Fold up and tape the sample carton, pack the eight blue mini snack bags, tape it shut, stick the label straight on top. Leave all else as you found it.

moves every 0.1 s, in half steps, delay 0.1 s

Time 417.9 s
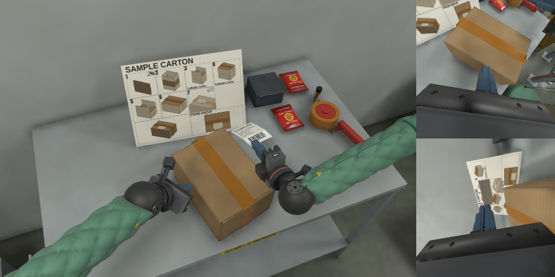C552 R535714406461520590511598483000e669676404 L490724378544571555580497440000e412635244

R477500456e461510498
R482498468500496500500
R488498476
R495496486
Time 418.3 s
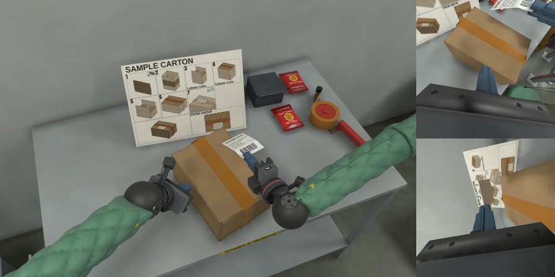C552 R530715398459520589511598484000e664678404 L490724378544571555580497440000e412635244

hold
hold
hold
R502500501 L506496502
R502504501499500498500 L509498505500502500500
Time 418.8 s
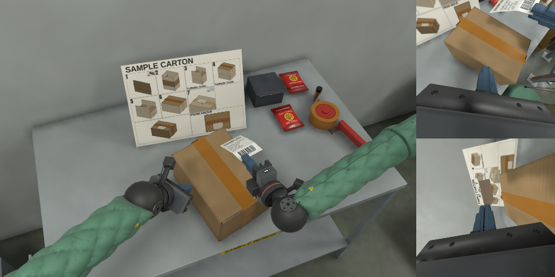C552 R529715397458520589511598484000e663678403 L490724378544571555580497440000e412635244

R502508501 L514498510500506500500
R499508502496500499500 L517500515500506500500
R499512502496498499500 L520498520500508500500
R501514502497498497500 L523498521500510500500
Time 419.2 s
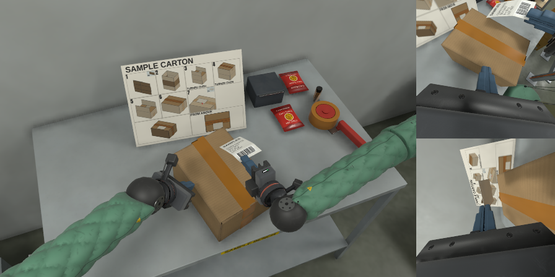C552 R528717397458522588513597482000e663679403 L493725381547571553577496436000e413636249

R503518503497500497500 L523496521500510500500
R501516502495500497500 L525498521500510500500
R499516502495500497500e491500502 L525496521500510500500
R497514503495500497500 L523498523501508502500
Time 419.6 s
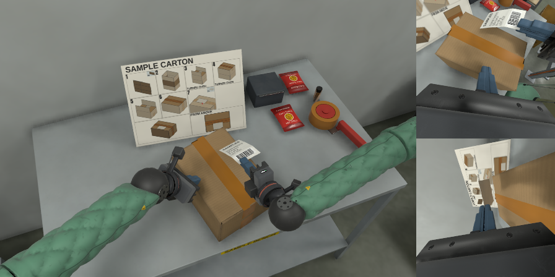C552 R528721398459526587516596479000e663679403 L497725386551571549572496431000e414637255

R498516501 L523498523501508502500
R499516502494500498500 L525498523500510500500
R501518502495500497500 L525498523500510500500
R501516502495500497500 L523498523500510500500e511508544
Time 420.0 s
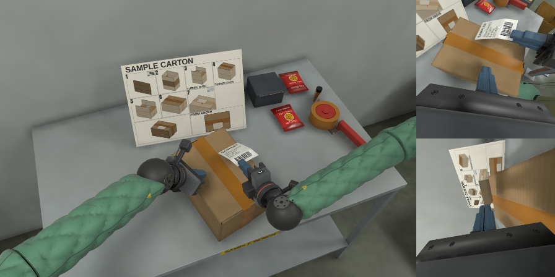C552 R528725399459530586517595475000e663680402 L501725391553571546568497426000e415639262

R500518500495500497500 L523498521500510500500
R501516498 L523498521500510500500
R503516495497500497500 L523500521500508500500
R506516493495500497500 L523498521500510500500
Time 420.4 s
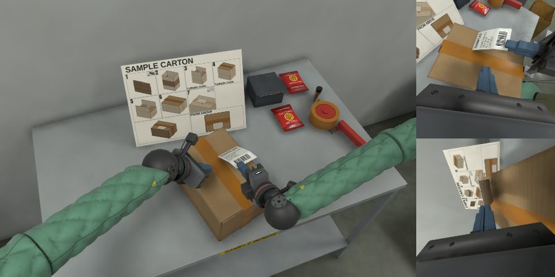C552 R527729399460533585519594472000e662682401 L505726396557571542562497422000e417640269

R506516491495500497500e496500499 L523498523500510500500
R508518492494500498500e496502499 L523500523500510500500
R506514491496500499500 L522500518500508500500
R506512493497500497500 L515500514501506502500
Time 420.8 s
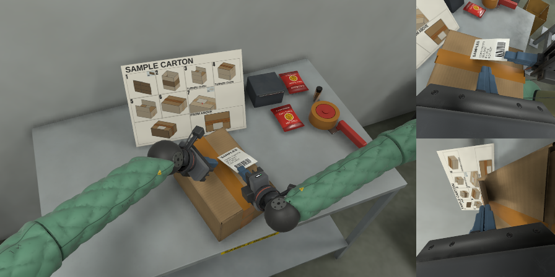C552 R528733397461537584521593469000e663682401 L510726400559571538557496418000e419643275

R503506495 L514496510502504501500
R503504497498500499500 L512496507500504500500
hold
hold
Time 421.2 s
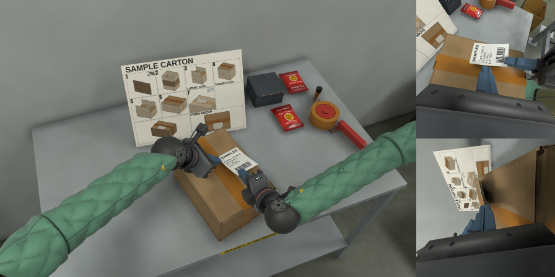C552 R529735397461539584522592468000e663683401 L511726402560571536555496416000e420643278

hold
hold
hold
L504496501
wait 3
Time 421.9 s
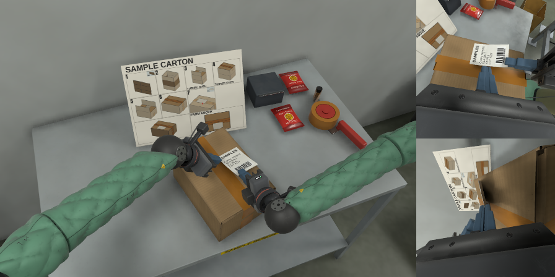C552 R529735397461539584522592468000e663683401 L511726403560571536555496416000e420643278

L506498500
R504498499 L510500503
R505500497 L514502504
R505502497 L517502507
R503502497498500499500 L521504508
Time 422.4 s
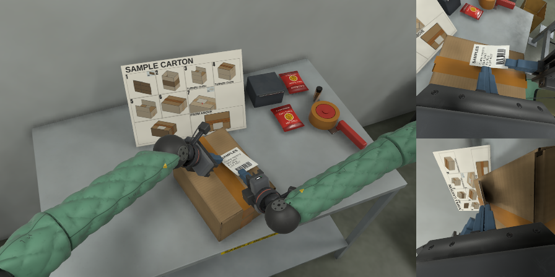C552 R529735396461539584522592468000e663683401 L513727404560571536555496416000e421644280

R502504499 L524506511
R502504499 L524506511
R503504497 L524506511
R503502497501500498500 L527504509
